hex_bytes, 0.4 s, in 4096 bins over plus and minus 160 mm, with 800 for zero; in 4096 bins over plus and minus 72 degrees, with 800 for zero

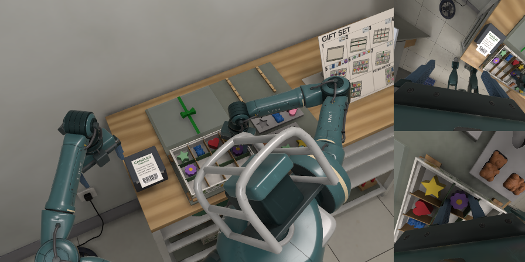R 60 1249 807, 0 100 0, 94 0 -35, 41. L -323 958 569, 0 100 0, 72 0 70, 110. Base. Camera 2147, -6 81 58, 100 7 0

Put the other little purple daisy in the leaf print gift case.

7FE7FE7B58008008007D6800800800800800800000800800800
